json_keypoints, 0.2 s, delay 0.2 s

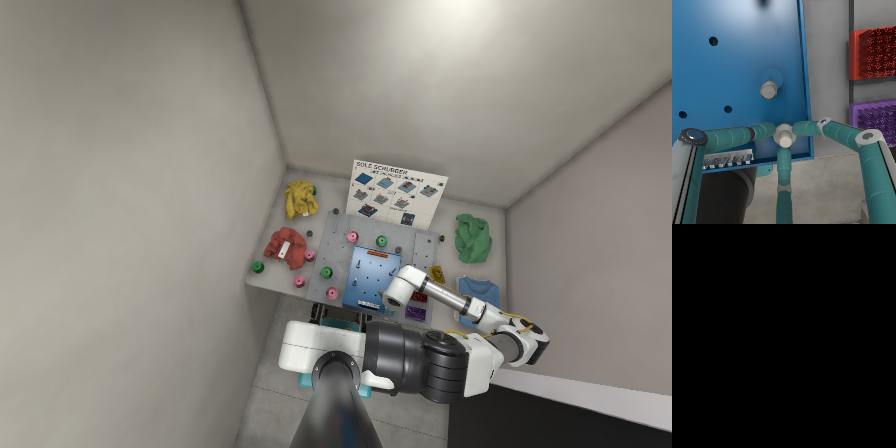R 209 -193 828, -1 -5 -100, -65 -76 5, 21, tips 0 -17 200, 15 8 199, -14 9 199. Base. Camera 31 1 2031, 40 7 -91, 16 -99 0
{"arm": {"points": [210.4, -186.8, 948.0, 222.1, -177.2, 827.2, 195.6, -208.5, 829.1], "thumb": [0.0, -16.7, 199.5], "index": [15.0, 8.0, 199.3], "middle": [-14.5, 8.8, 199.2]}, "base": [0.0, 0.0, 0.000]}

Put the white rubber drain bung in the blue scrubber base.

{"arm": {"points": [209.0, -190.6, 961.1, 221.6, -177.0, 840.8, 195.2, -208.2, 841.5], "index": [15.7, 8.3, 199.4], "middle": [-14.9, 8.3, 199.3]}, "base": [0.0, -0.2, 0.000]}
